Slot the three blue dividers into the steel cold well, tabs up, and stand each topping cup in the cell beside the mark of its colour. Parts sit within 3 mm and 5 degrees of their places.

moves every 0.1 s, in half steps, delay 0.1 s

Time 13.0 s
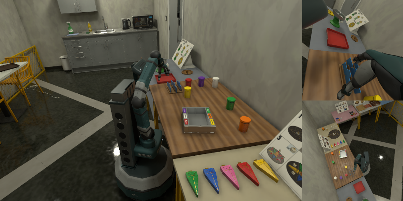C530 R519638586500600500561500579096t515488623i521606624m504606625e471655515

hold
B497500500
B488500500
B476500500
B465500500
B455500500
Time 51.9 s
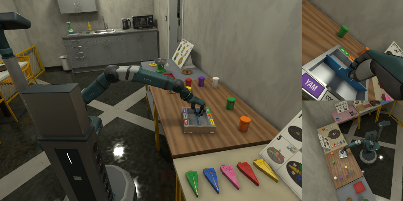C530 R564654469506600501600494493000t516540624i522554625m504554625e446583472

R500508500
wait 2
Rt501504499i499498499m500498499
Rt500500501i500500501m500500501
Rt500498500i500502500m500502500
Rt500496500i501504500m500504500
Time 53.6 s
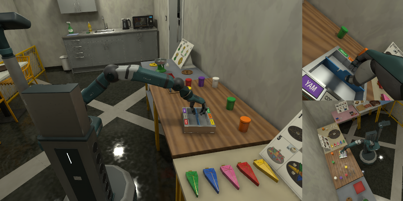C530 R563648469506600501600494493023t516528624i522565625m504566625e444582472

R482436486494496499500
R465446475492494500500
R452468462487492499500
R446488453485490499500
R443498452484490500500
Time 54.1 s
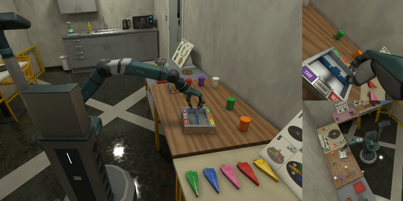C530 R554637461508599492600492500023t516528624i522565625m504566625e434572470

R445500449484490500500
R444502447484492500500
R444502447484492502500
R442502448484492502500
R444504447484492502500
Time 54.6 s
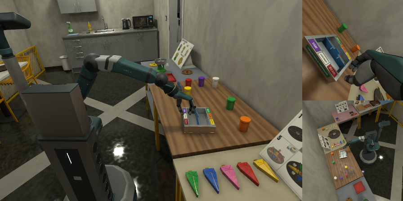C530 R537637446510597476599492510023t516528624i522565625m504566625e421564468

R444504447484492502500
R444502445484494502500
R442500448484494502500
R442502448482494504500
R442502448482494504500
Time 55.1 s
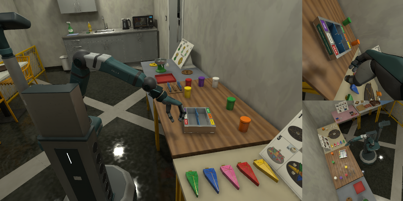C530 R522638432510592462598496518023t516528624i522565625m504566625e410559467

R445502449484494504500
R455500457486496503500
R468502469490498502500
R481502482
hold
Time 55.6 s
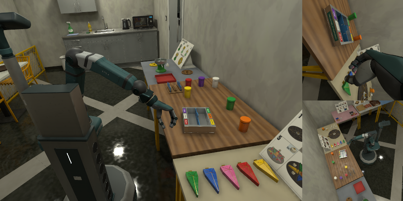C530 R513638424510588454598499520023t516528624i522565625m504566625e403557467

hold
hold
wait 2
B501500500
B506500500
B512500499
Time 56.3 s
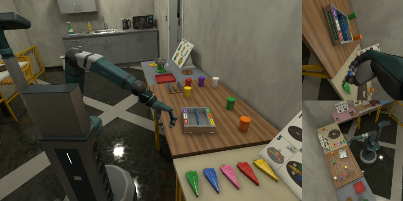C530 R513638424510588454598500520023t516528624i522565625m504566625e403557468

B518500499
B524500498
B531500498
B536500498
B541500498
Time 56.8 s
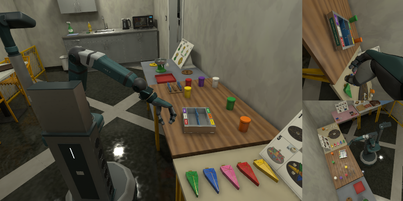C530 R514638436510588454598500520023t516528624i522565625m504566625e405557482

B546500497
B552500497
B556500497
R500500500 B560500497
B563500496
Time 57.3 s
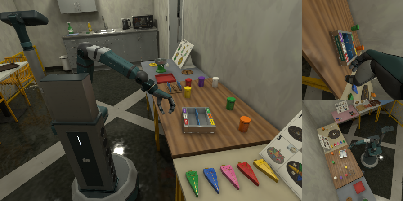C530 R516638462509588454598500519023t516528624i522565625m504566625e407557510

B566500496
B568500496
B571500496
B573500496
B573500496
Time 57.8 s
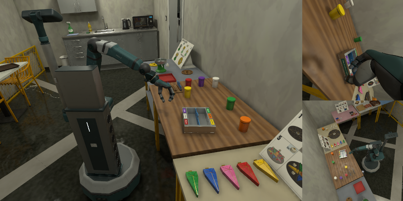C530 R519638497509588454598500517023t516528624i522565625m504566625e411557547

B573500496
B574500496
B573499496
B572499496
B570500498
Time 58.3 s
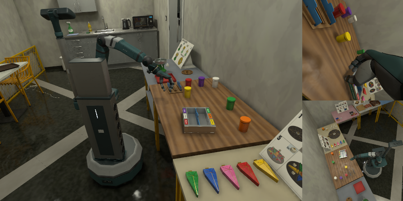C530 R523638534508588454599500516023t516528624i522565625m504566625e416557586

B567500499
B565500497
B561500496
B558500497
B553500497
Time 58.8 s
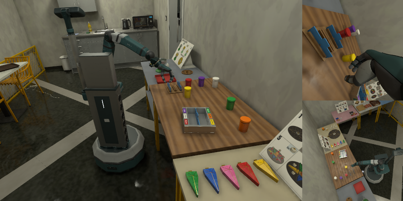C530 R527638568507588453599500515023t516528624i522565625m504566625e420557620

B549500497
B544500497
B539500498
B533500498
B527500499
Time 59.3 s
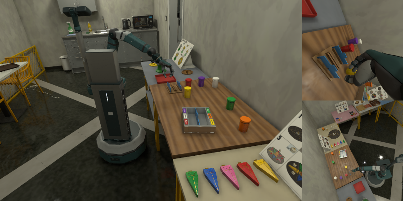C530 R530638593507588453599500514023t516528624i522565625m504566625e423557643

B521500499
B516500499
B509500500
hold
hold
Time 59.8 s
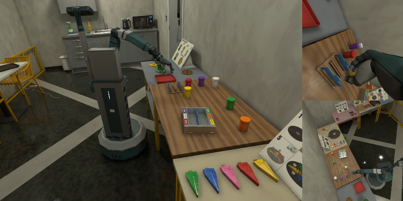C530 R531638599507588453599500514023t516528624i522565625m504566625e424557650

hold
hold
R500510498 B500500500
R499522494498500500500t500501500i500501501m500499500
R498530490i500499501
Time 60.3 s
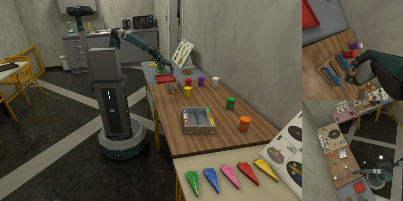C530 R531640599507588453599500514023t516528624i522566625m504566625e425557649

R498534490498500499500i499500500
R498536490498500499500i500498500
R498538490498500500500i500498500
R498538492498500500500t499501500i500499500m500499500
R499538496i500498500
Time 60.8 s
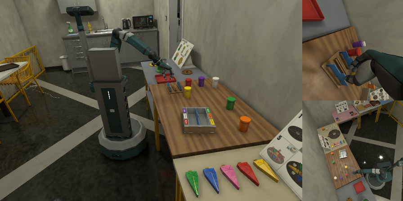C530 R530649596507587452599500514021t516529624i521564626m504565625e429559647

R498540499t500505499i500496499m500498499
R498538500t500501500i500499500m500499500
R500532500t500501500
R500522500
R500512500
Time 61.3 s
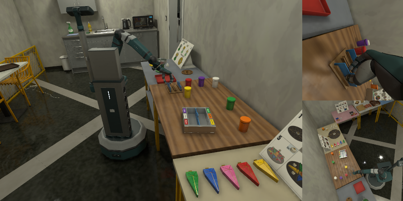C530 R530658596507587451599500514017t515531624i521562626m504563625e433561645

hold
hold
hold
Rt500504500i500494500m500495500
hold
Rt500504500i500494500m500495500
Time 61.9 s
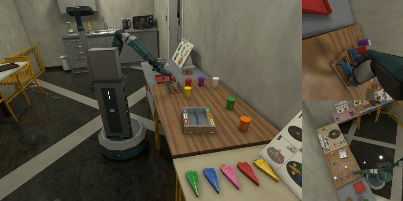C530 R530659596507587451599500514010t515534624i521558626m504560626e433561645

Rt500504500i500494500m500494500
Rt500504500i500494500m500495500
Rt500504500i500495499m500494499
Rt500502500i500497499m500496500
Rt500503499i499495498m500499499
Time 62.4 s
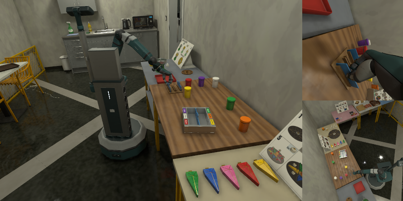C530 R530659596507587451599500514001t515537625i522553626m504553626e433561645

Rt501507497i499493497m500499498
Rt501509497i499492497m500498498
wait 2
R500488500i499492497
R500476500
R498466500
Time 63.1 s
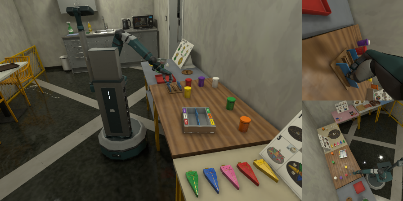C530 R530656596507587451599500514000t515538624i521552626m504553625e432560645

R498460499
R500456498
R502458500
R500458500
R500456500
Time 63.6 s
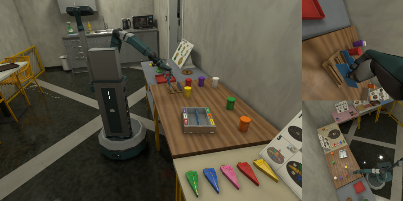C530 R530645596507587451599500514000t515538624i521552626m504553625e427558648

R500454500
R500458500
R500466500
R500476500
R500488500
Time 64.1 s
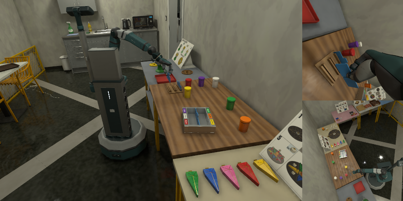C530 R530636596507587451599500514000t515538624i521552626m504553625e424557649

hold
hold
hold
B498500500
B495500501
R500500498 B491500502
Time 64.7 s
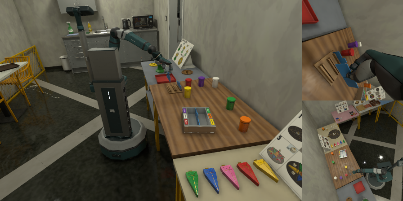C530 R530635595507587451599500514000t515538624i521552626m504553625e423557648

B488500503
B484500504
B481500505
B477500506
B473500507
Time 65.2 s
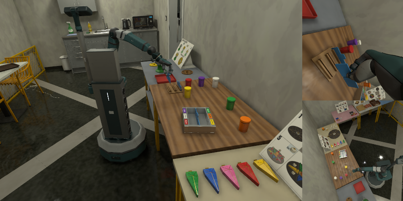C530 R529635587508587451599500515000t515538624i521552626m504553625e422557640

B470500507
Rt500509497i500494498 B467500508
B464500509
B460500510
B457499510
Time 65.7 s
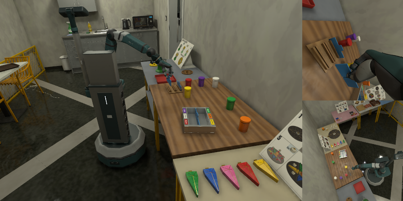C530 R529635571509587452598500518000t515538624i521552626m504553625e420557622

B454499511
B452499510
B449499510
B446499511
B443499512
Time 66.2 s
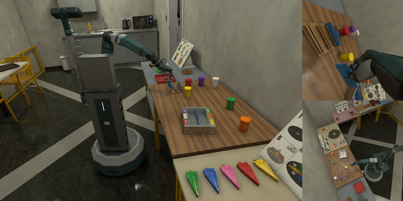C530 R528635550511587452597500523000t515538624i521552626m504553625e418557596

B441499513
B439499513
B437499513
B435499514
B433499515
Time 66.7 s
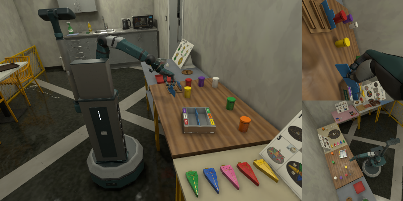C530 R529635523514587453596500528000t515538624i521552626m504553625e416557564

B431499516
B429499516
B428499516
B427499516
B426499517
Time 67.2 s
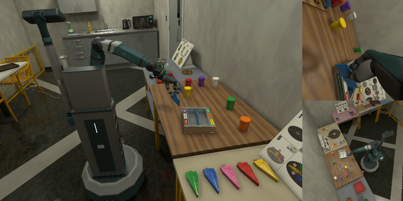C530 R532635495517587454594500533000t515538624i521552626m504553625e417557526

B425499517
B425499517
B425499517
B424499518
B423499518
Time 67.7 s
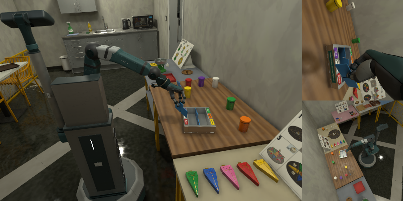C530 R537635460520587455592500540000t515538624i521552626m504553625e420557487

B423499518
B423499518
B424499517
Rt502509497 B425499517
B425498517
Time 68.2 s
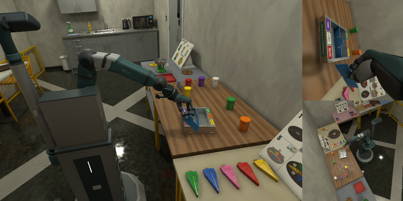C530 R544635431522587456589500545000t515539624i521552626m504553625e426557447

B426498517
B427499515
B428499515
B429499516
B431499516
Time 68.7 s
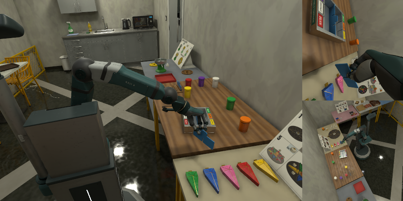C530 R552635402525587458586500551000t515539624i521552626m504553625e434557410

B433499515
B434499515
B436499514
B438499514
B441499513
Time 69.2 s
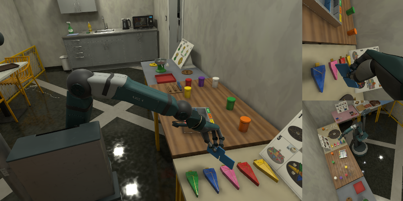C530 R562635375528587459583500556000t515539624i521552626m504553625e443557377

B443499512
B446499512
B448499511
B451499510
B454499510
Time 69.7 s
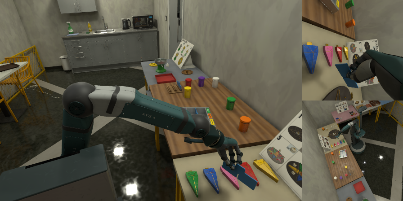C530 R571636354529587461580500560000t515539624i521552626m504553625e451557350

B457499509
B460499508
B462499507
B466500506
B470500505
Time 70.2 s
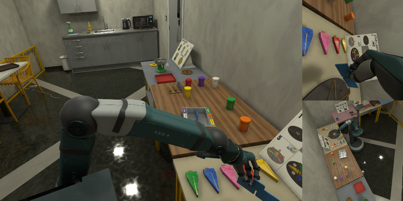C530 R578636339531587462578500562000t515539624i521552626m504553625e459557331

B473500506
B476500506
B480500505
B483500505
B487500504
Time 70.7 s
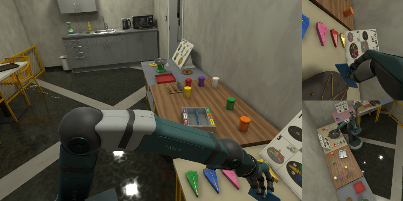C530 R582635330531587462577500564000t515539624i521552626m504553625e463557320

B491500503
B494500503
hold
hold
hold
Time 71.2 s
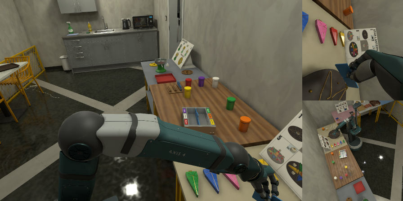C530 R583635328532587462577500564000t515539624i521552626m504553625e464557317

hold
hold
R495500524500496500500
R489500550500490500500
R482500572500486498500
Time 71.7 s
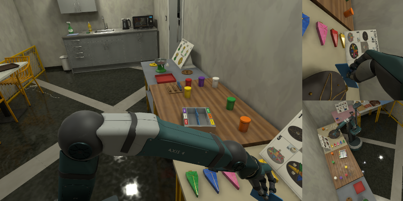C530 R582636334533587463574500567000t515539624i521552626m504553625e464557318

R479500585501482498500
R481500593502482500500
R481500595500482500500
R481500595502482500500
R480498597502482500500
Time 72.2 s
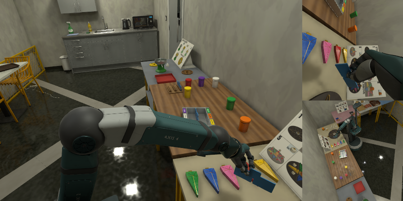C530 R577635357540587470562499578000t515539624i521552626m504553625e463557322

R478500598502480500500
R478502598502480500500
R478502598502482500500
R480502599502482500500
R482500599502482500500
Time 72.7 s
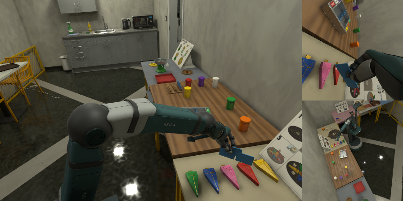C530 R572636385545587478547498588000t515539624i521552626m504553625e466558328

R482496597501484498500
R479498593501484498500
R478502591502484500500
R477502594502484500500
R477498596502484500500
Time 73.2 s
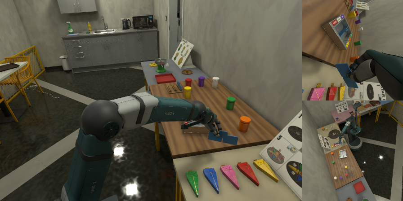C530 R568636408548587485534497594000t515539624i521552626m504553625e469561336

R477498596502486500500
R479500595504486499500
R477500594503486497500
R475498594502486500500
R477498592502486500500
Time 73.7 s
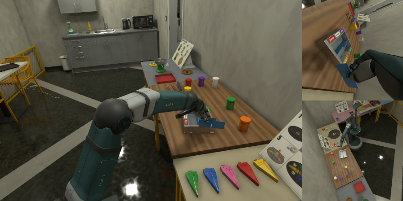C530 R563635433550586493522495597000t515539624i521552626m504553625e473567347

R478500591502488500500
R478502591502488500500
R479506593502488500500
R479518587502490500500
R481530576504490499500
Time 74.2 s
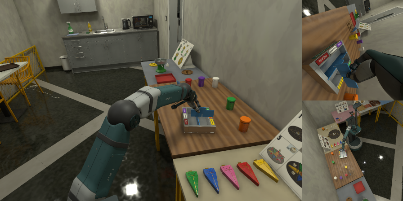C530 R558637457550587499511495599000t515539624i521552626m504553625e477577361

R486538546
R493542516
R498526500
R498510500
hold
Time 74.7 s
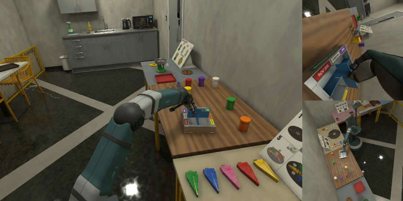C530 R556645464551586501509493599000t515539624i521552626m504553625e478581365

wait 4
R501498498
hold
hold
hold
R502502500
R502502500500500500500
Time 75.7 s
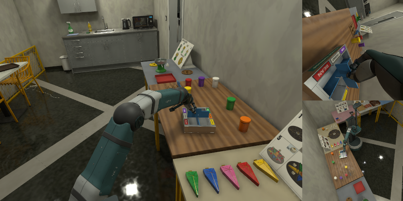C530 R556645463551586501509493599000t515539624i521552626m504553625e478581365

R502504500
R501504498
R502504500
R502504500
R500506500
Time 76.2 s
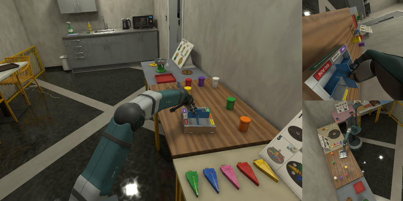C530 R557646463551586501509493599000t515539624i521552626m504553625e479581365

R500504500
hold
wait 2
R500502500
R500504500
R500508498
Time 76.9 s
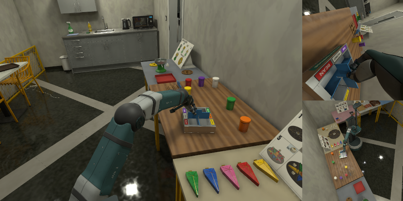C530 R557647463551586501509493599000t515539624i521552626m504553625e479581365

R500510498
R500510500
R500510500
R500510500
R500510500
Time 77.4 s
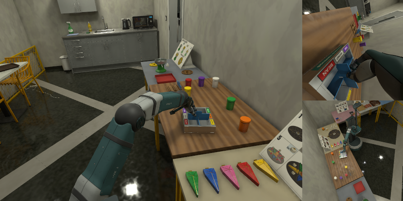C530 R557650463551586501509493599000t515539624i521552626m504553625e479582365

R500508500
R500508500
R500510500
R500510500
R500510500
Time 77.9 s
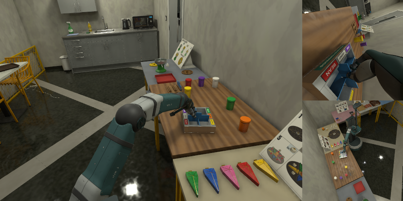C530 R557652463551586501509493599000t515539624i521552626m504553625e480583366

R500508500
R500508500
R500506500
hold
hold
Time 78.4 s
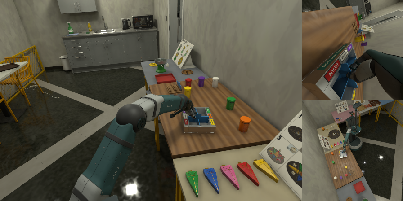C530 R557654463551586501509494599000t515539624i521552626m504553625e480583366

hold
R500502500t500509497m500498500
R500504500
R500508498
R498510499
R498510499
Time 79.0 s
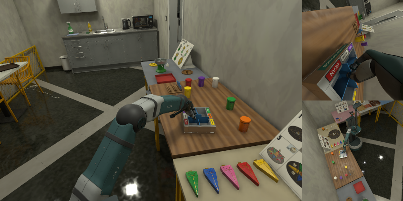C530 R557656463551586501509493599000t515539624i521552626m504553626e480583366

R500510500
R500510500
R500510500
R500508498
R500506498
